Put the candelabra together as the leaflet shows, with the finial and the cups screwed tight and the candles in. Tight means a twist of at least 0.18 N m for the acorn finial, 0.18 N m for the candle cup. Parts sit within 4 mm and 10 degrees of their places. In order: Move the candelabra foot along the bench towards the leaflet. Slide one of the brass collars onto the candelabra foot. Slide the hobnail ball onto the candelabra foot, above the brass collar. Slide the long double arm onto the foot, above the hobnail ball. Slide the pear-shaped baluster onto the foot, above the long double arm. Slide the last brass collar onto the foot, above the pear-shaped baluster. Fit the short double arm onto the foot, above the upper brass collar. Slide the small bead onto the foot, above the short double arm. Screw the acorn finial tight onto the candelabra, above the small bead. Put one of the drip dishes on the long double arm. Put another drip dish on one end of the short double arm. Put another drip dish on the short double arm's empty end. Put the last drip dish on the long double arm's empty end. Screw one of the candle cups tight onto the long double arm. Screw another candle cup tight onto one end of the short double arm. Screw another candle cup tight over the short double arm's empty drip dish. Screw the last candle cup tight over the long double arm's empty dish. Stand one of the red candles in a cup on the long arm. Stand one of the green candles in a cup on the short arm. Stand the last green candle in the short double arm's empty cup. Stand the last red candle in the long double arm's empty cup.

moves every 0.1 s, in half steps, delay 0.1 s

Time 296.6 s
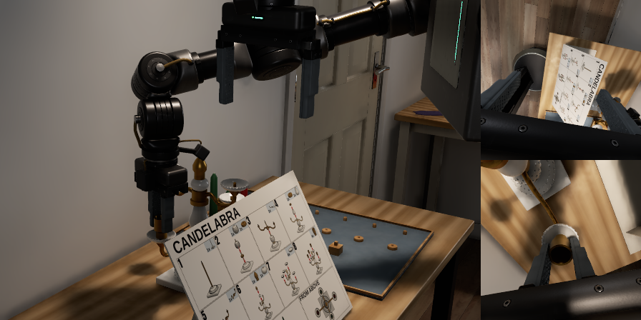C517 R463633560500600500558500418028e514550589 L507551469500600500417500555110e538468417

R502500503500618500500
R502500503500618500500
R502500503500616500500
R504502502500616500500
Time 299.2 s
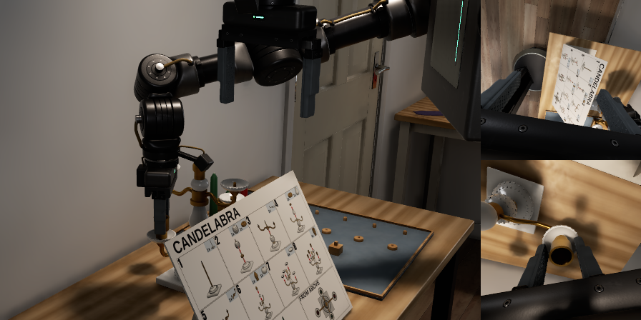C517 R464634560500600500507500400039e514552590 L507551469500600500417500555110e538468417

R498498501500382500500
R501500502500384500500
R501500502500382500500
R500500500500382500500
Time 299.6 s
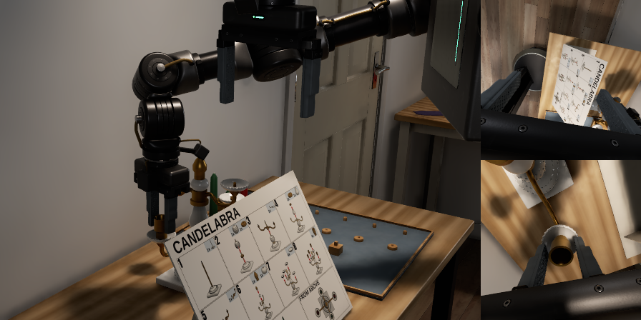C517 R464634560500600500577500437039e514551589 L507551469500600500417500555110e538468417

R497500499500384500500
R500500500500382500500
R500500500500382500500
R501498502500384500500
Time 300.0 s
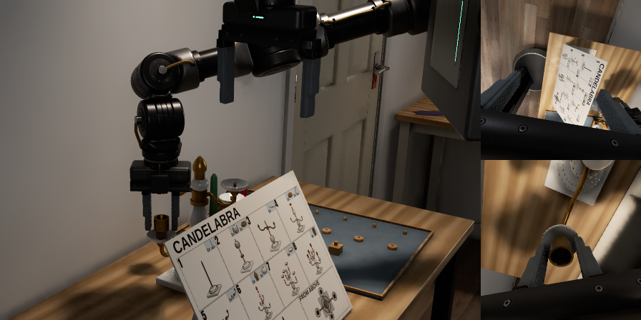C517 R463634560500600500599500513039e514549588 L507551469500600500417500555110e538468417

R500498500500384500500
R501500502500382500500
R500500500500382500500
R500500500498382501500e494484509
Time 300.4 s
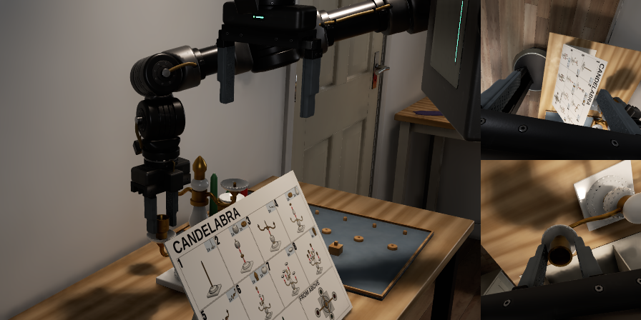C517 R463634560501600500559500581039e513547588 L507551469500600500417500555110e538468417

R501498497498382501500
R503500501500384500500
R501500502500384500500
R500500500500382500500
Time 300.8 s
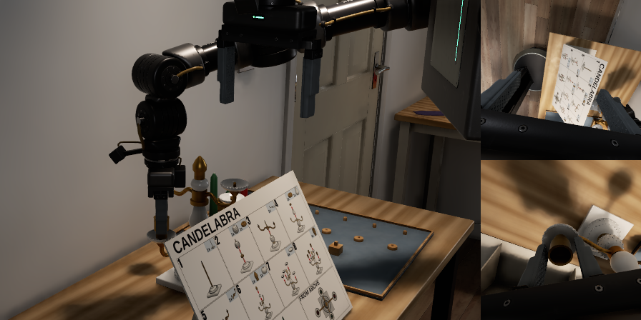C517 R464634560500600500482500598039e512544589 L507551469500600500417501555110e538468417

R498498501500382500500
R500498500500382500500
R500500500500384500500
R501500502500384500500
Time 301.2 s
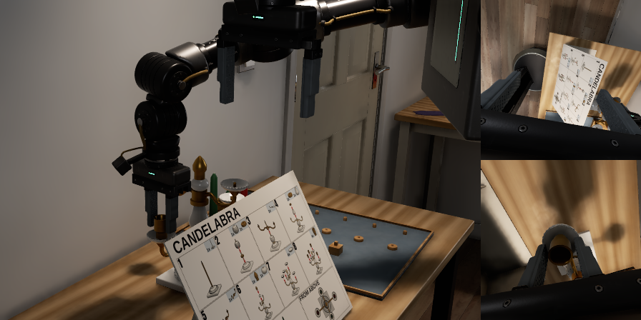C517 R463633560500600500416500554039e511541589 L507551469500600500417500555110e538468417

R501500502500408500500
R501498502500450500500
hold
hold
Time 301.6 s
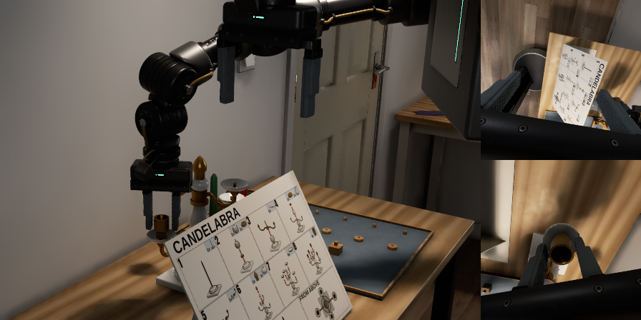C517 R464633560500600501400500505039e511538590 L507551469500600500417500555110e538468417

R500500500498502501479
hold
R500500500500500500500
hold
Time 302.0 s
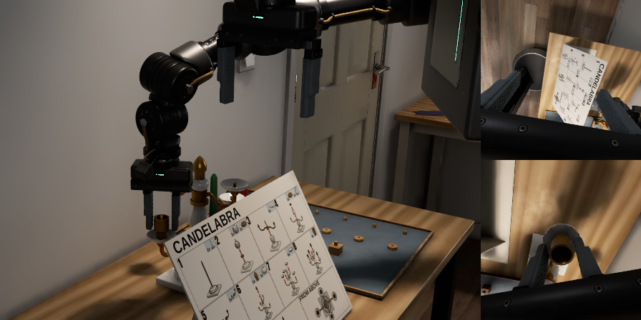C517 R464634560500600500400500505031e510537591 L507551469500600500417500555110e538468417

hold
hold
R500500500500524500500
R500500500500568500500
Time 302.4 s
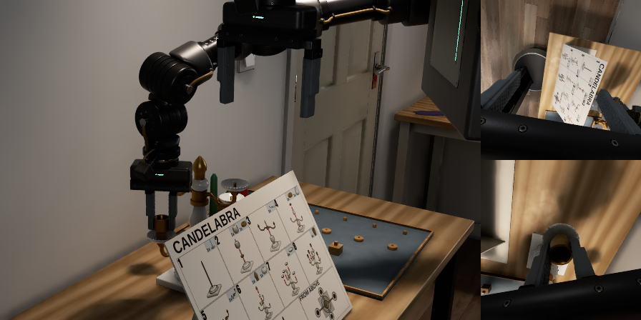C517 R463633560500600500400500506028e511537590 L507551469500600500417500555110e538468417

R500500500500602500500
R500500500500616500500
R498500501500616500500
R498500501500618500500
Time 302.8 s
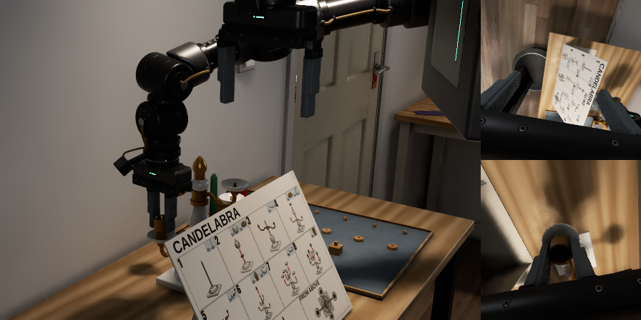C517 R464634560500600500426500568028e511541590 L507551469500600500417500555110e538468417

R498500501500618500500
R498500501500618500500
R497500502500618500500
R497500502500616500500
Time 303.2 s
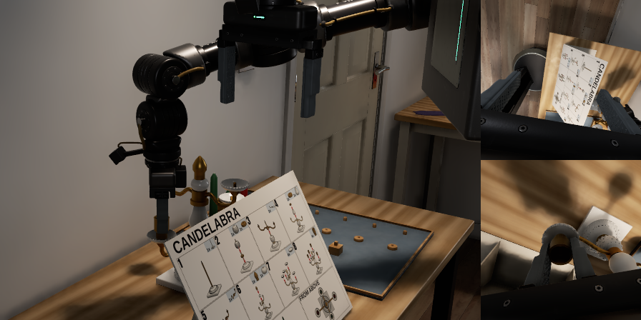C517 R464634560500600500498500600028e512544589 L507551469500600500417500555110e538468417

R498500504500618500500
R498500504500618500500
R498500504500618500500
R499500503500618500500
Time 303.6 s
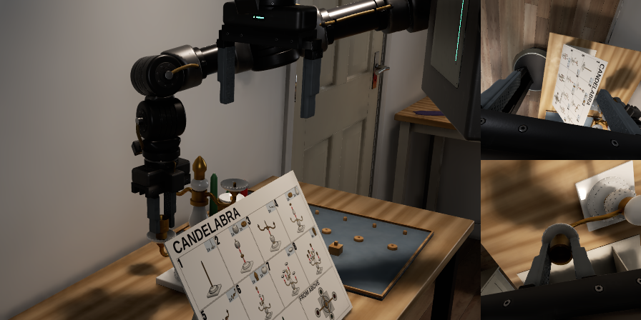C517 R464634560500600500571500570028e513546588 L507551469500600500417500555110e538468417

R501500504500618500500
R501500504500618500500
R501500504500618500500
R502500506500618500500
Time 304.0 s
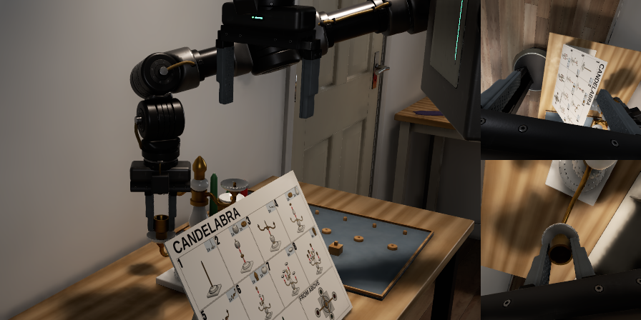C517 R463634560500600500600500497028e513548588 L507551469500600500417500555110e538468417

R502500506500618500500
R503500505500618500500
R503500505500618500500
R503500505500618500500
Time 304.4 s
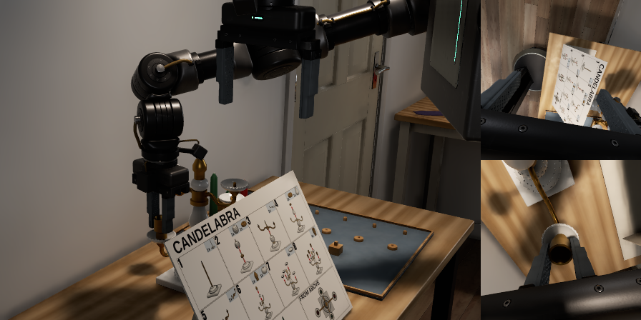C517 R463634560500600500566500425028e514550588 L507551469500600500417501555110e538468417

R505500504500618500500
R505500504500616500500
R505500504500618500500
R505500504500616500500
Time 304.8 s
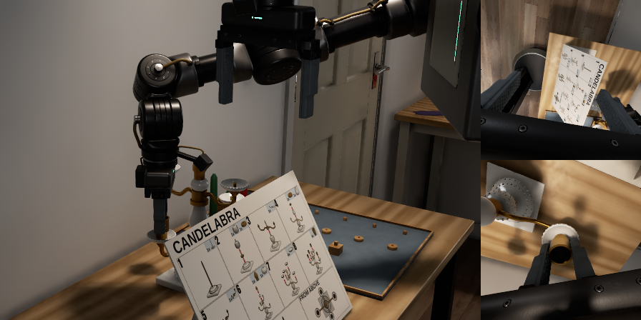C517 R463634560500600500491500400028e514552589 L507551469500600500417501555110e538468417

R505500504500616500500
R504500502500616500500
R504500502500594500500
R504500502500550500500
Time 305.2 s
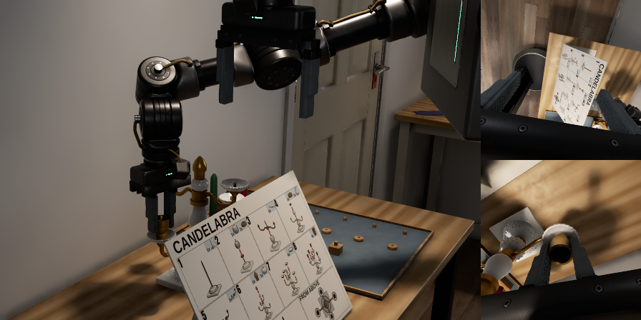C517 R463634560500600500422500437028e515554590 L507551469500600500417501555110e538468417

R504500502500514500500
hold
hold
R503500501500500500515
R503500501500500500511
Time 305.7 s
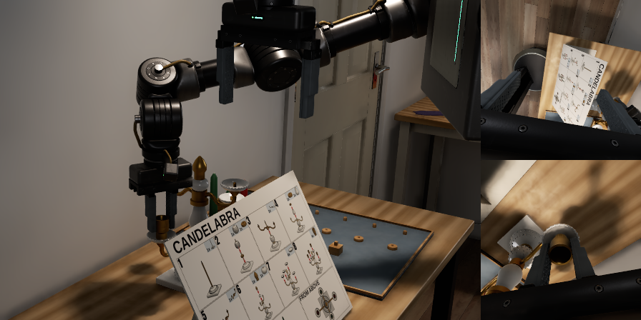C517 R463634560500600500415500448028e515555591 L507551469500600500417501555110e538468417

hold
R503498501500498500500
R500500500500490500500
R500500500500454500500
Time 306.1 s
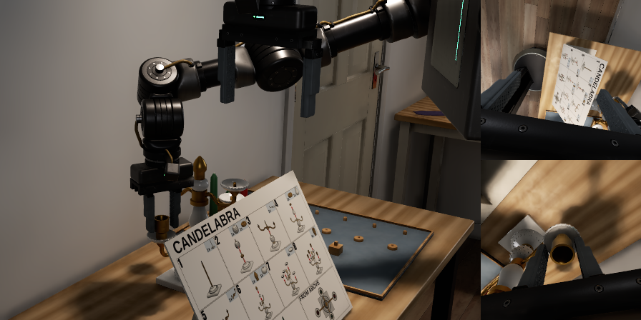C517 R464634560500600500415500448039e515555591 L507551469500600500417500555110e538468417

R499500498500416500500
R500500500500392500500
R500500500500386500500
R501498502500384500500
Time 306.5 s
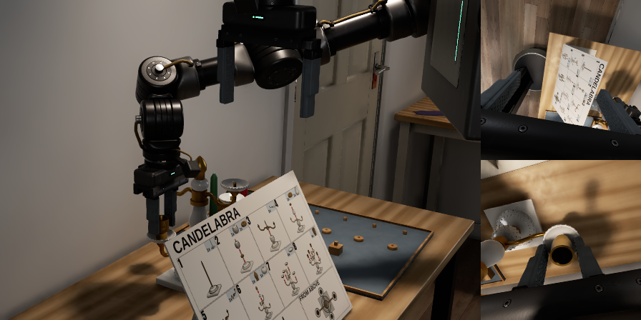C517 R464634560500600500457500410039e515554590 L507551469500600500417500555110e538468417

R500498500500384500500
R500500500500386500500
R502500499500386500500
R500500500500386500500
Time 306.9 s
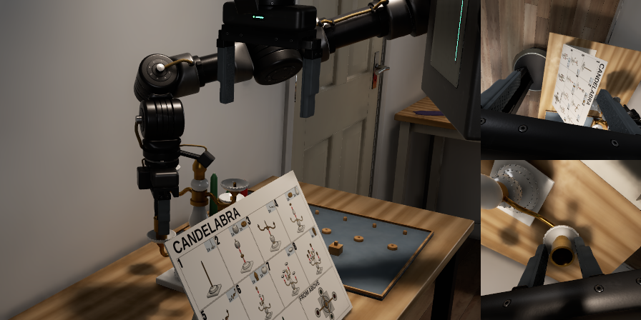C517 R464634560500600500534500406039e514552590 L507551469500600500417500555110e538468417

R501498502500384500500
R500498500500386500500
R500500500500386500500
R500500500500386500500
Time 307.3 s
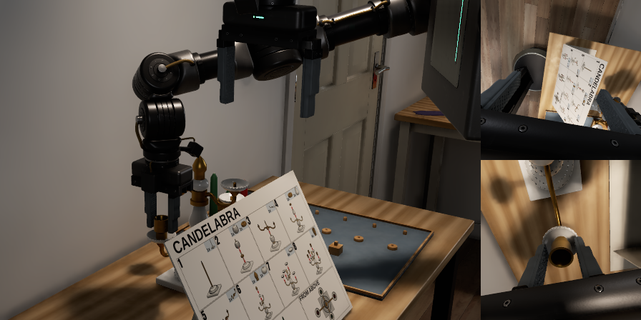C517 R464634560500600500591500458039e514550589 L507551469500600500417500555110e538468417

R500498500500384500500
R500498500500386500500
R500498500501386502500
R501500502501386502500
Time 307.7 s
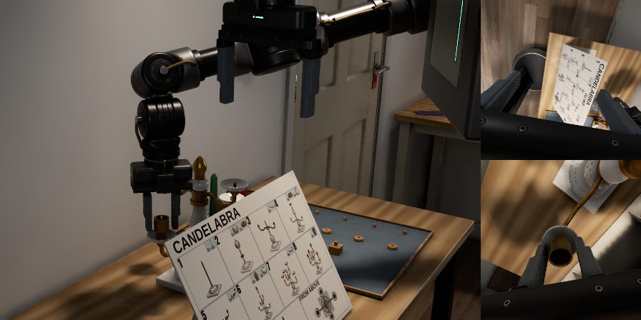C517 R463634560500600500593500536039e513548588 L507551469500600500417500555110e538468417

R501500502500386500500
R501500502500386500500
R499500498500386500500
R500500500500386500500
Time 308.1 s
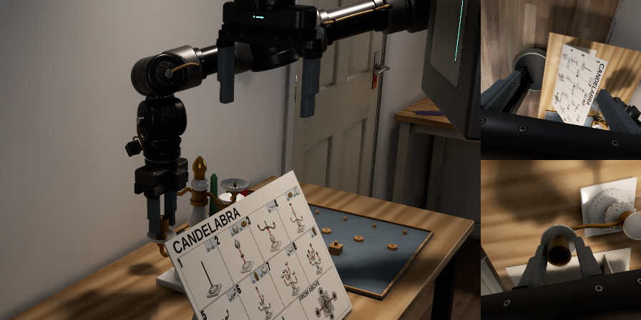C517 R464634560500600500540500591039e513547589 L507551469500600500417500555110e538468417

R500500500500386500500
R500500500500386500500e494480506
R500498500500394500500
R501498502500430500500
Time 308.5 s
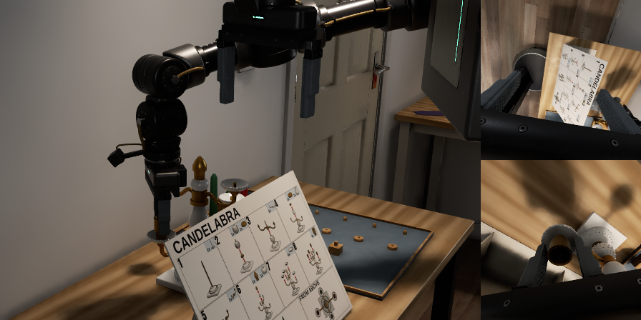C517 R463634560500600500463500593039e512544589 L507551469500600500417500555110e538468417

hold
hold
R500500500500500500479
hold
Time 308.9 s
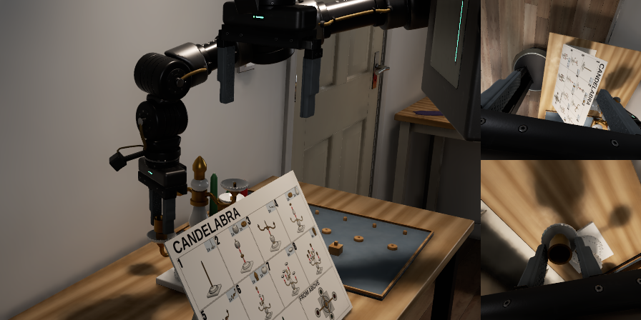C517 R464634560500600500444500583039e511542590 L507551469500600500417500555110e538468417

hold
hold
R500500500500508500500
R498500501500542500500
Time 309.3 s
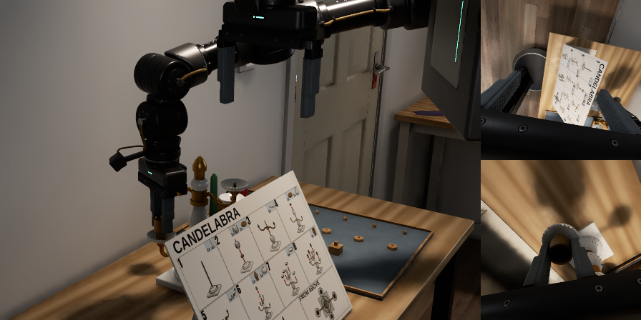C517 R464634560500600500444500583029e512543590 L507551469500600500417500555110e538468417

R498500501500582500500
R498500501500606500500
R498500501500610500500
R498500501500612500500
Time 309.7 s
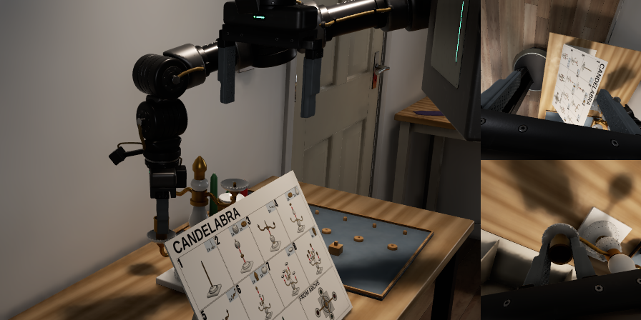C517 R464634560500600500495500600029e512544589 L507551469500600500417500555110e538468417

R498500504500612500500
R498500504500612500500
R499500506500612500500
R499500506500612500500
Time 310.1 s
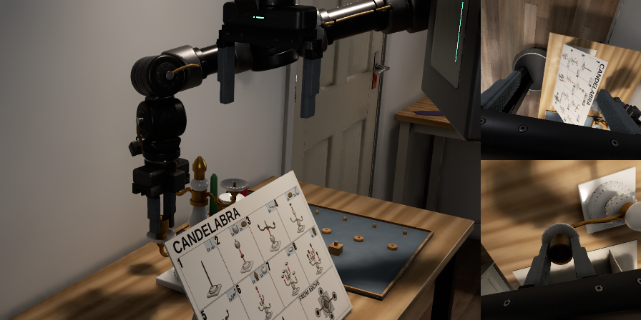C517 R464634560500600500566500575029e513547588 L507551469500600500417500555110e538468417

R499502506500612500500
R501502504500610500500
R502502506500612500500
R502502506500610500500
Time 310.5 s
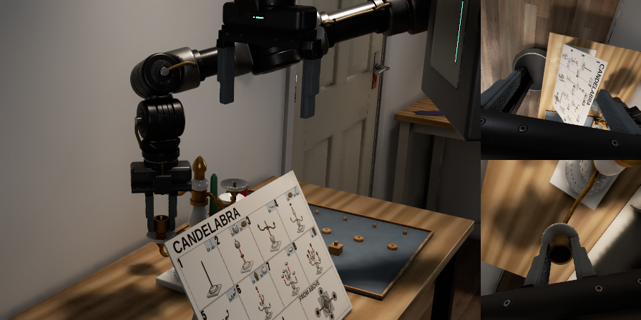C517 R463634560500600500600500509029e513548588 L507551469500600500417500555110e538468417

R503502508500604500500
R504502507500570500500
hold
hold
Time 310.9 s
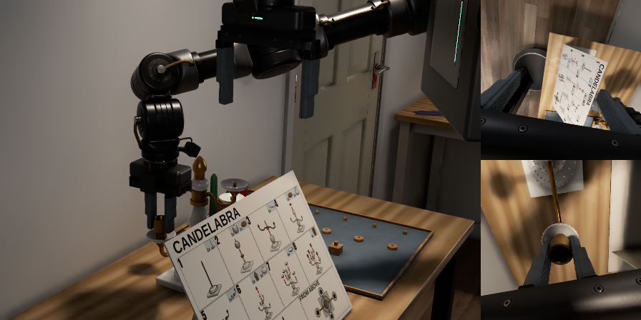C517 R463634560500600500588500452029e514550588 L507551469500600500417500555110e538468417

hold
R504500507500538500500
R504500507500578500500
R504500507500600500500
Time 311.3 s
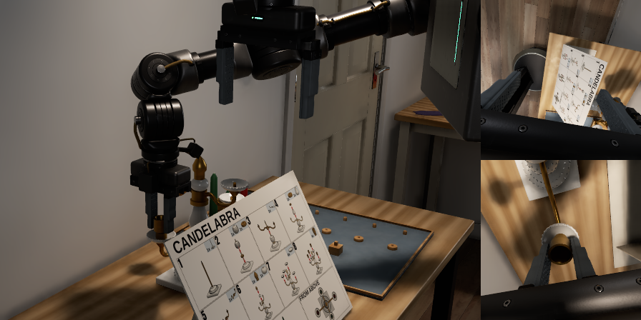C517 R463634560500600500579500439029e514550589 L507551469500600500417500555110e538468417

R506502506500604500500
R505502504500604500500
R504500502500604500500
R501500502500604500500
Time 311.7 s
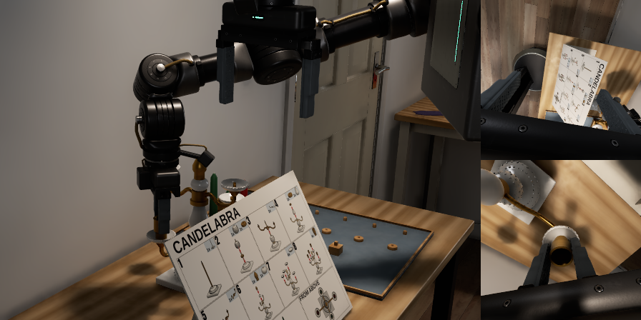C517 R464634560500600500522500402029e514552590 L507551469500600500417500555110e538468417

R498500501502598499500
R498500504500568500500
hold
hold
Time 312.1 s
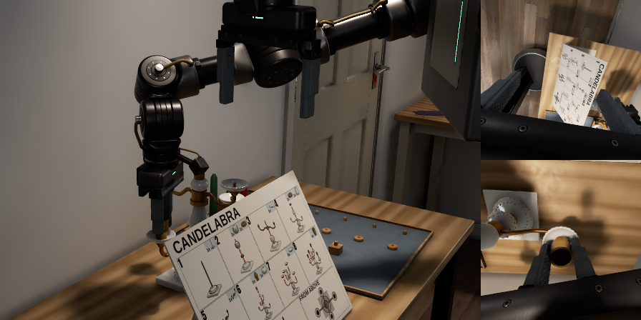C517 R464634560500600500470500405029e515553590 L507551469500600500417500555110e538468417

hold
R499500503500504500517
hold
hold
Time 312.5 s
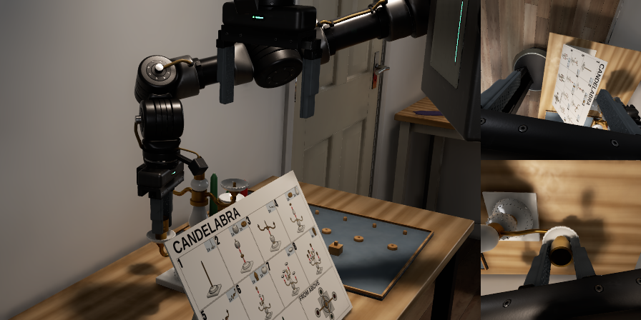C517 R464634560500600500469500405029e515553590 L507551469500600500417500555110e538468417

hold
hold
hold
R501500502
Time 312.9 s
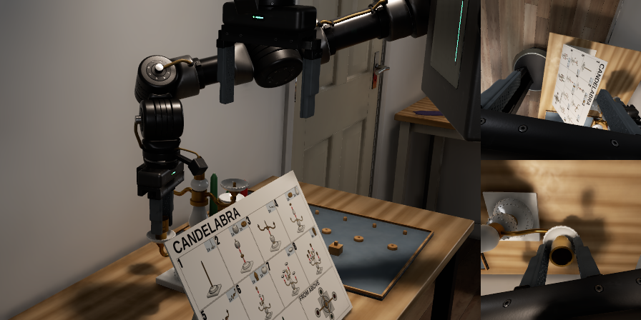C517 R464634560500600500468500405043e515553590 L507551469500600500417500555110e538468417

hold
hold
Re497486495
Re493478490
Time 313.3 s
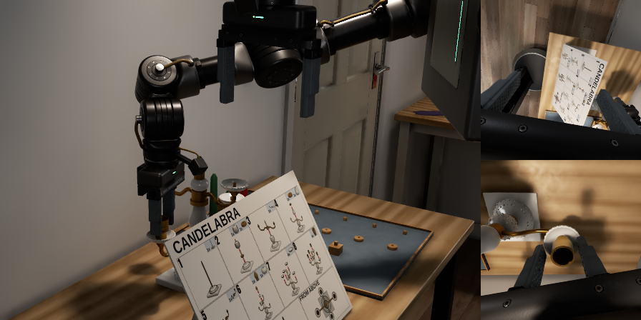C517 R464634560500600500467500405046e515553590 L507551469500600500417500555110e538468417

hold
Re494484494
Re493480497
hold
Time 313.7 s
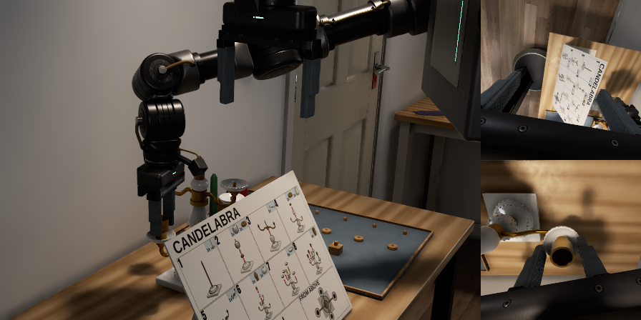C517 R464634560500600500467500405046e514550589 L507551469500600500417501555110e538468417

Re494482502
R500498500
Re493476504
Re493476504
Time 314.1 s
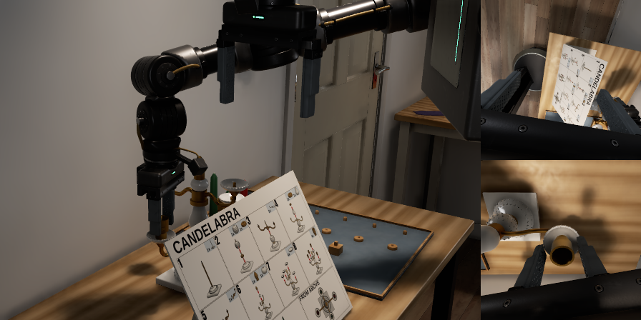C517 R463634560500600500467500405046e513546589 L507551469500600500417500555110e538468417

Re493474504
Re493476504
Re493474504
R492488503
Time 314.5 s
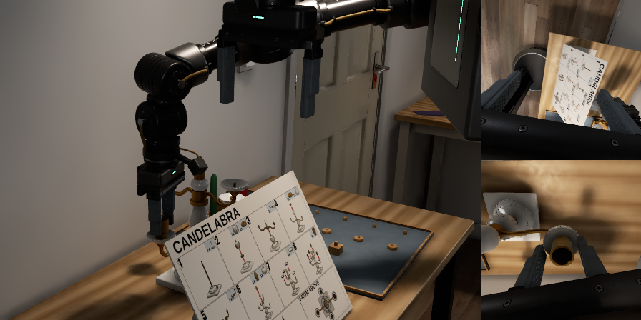C517 R464634560500600500467500405046e511542590 L507551469500600500417500555110e538468417

R479472509
R467454515500496500500
R462442523500488500500
R463428539500476500500
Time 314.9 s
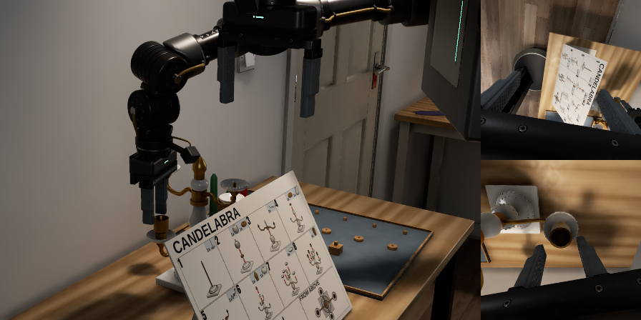C517 R459627562500600500469500405046e511537588 L507551469500600500417500555110e538468417

R472418562500466500500e485432546
R490420590500456500500
R517432613500448500500
R539448628500442500500
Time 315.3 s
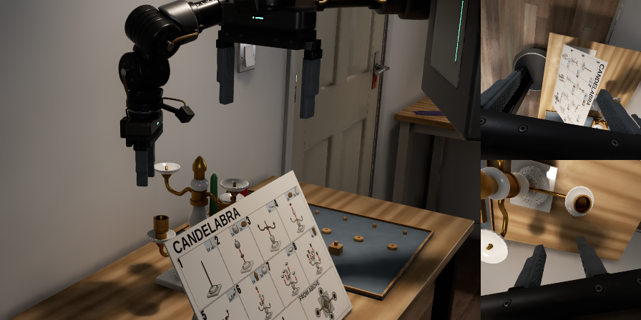C517 R455612576500600500494500400046e509525596 L507551469500600500417500555110e538468417

R552462633500438500500
R563478628499436498500
R569488622499434498500
R572500616500434500500
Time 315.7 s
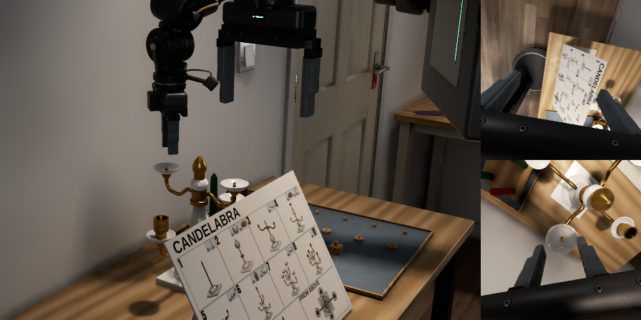C517 R465606602500600500536500407046e513514628 L507551469500600500417501555110e538468417

R575512616502434499500e557480616
R575522613502436499500e560482602
R580528617502438499500
R581530615499442498500e575514602
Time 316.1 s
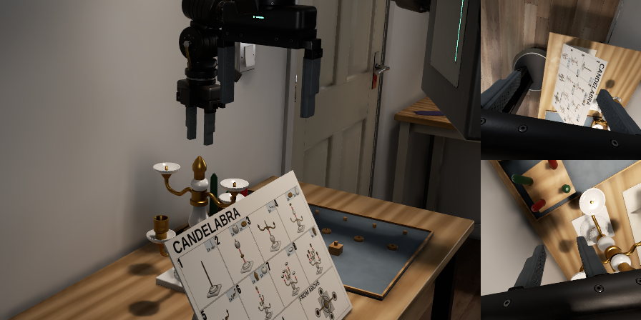C517 R480608625499600500574501432046e524509652 L507551469500600500417500555110e538468417

R580532610499448498500e579526597
R582540609500456500500e584536591
R585548607502466499500e590542585
R585554607502480499500e592546578
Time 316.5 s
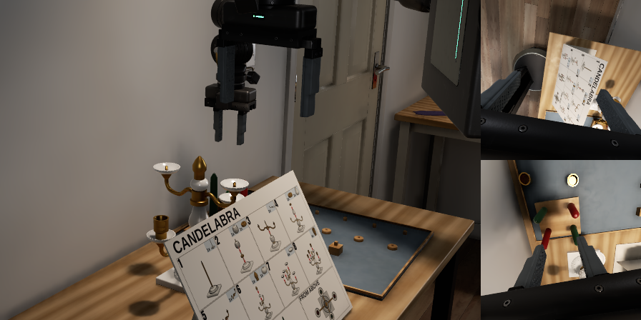C517 R496615647500600500592500461046e539513671 L507551469500600500417501555110e538467417

R585554607e595546567
R583556608e592538556
R581564605e588538545
R576566601e582540537
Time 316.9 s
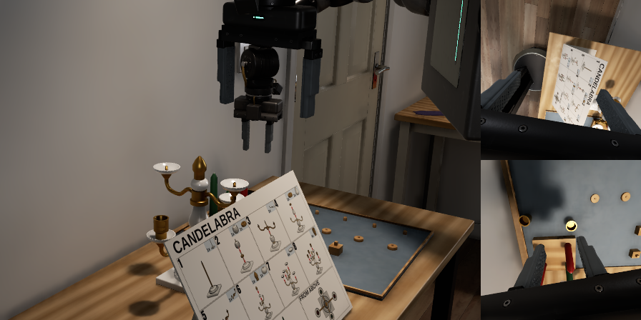C517 R513627668500600500594500466046e558522685 L507551469500600500417500555110e538468417

R577572598e574534528
R577578598e561530520
R572580594e541530511
R564584582
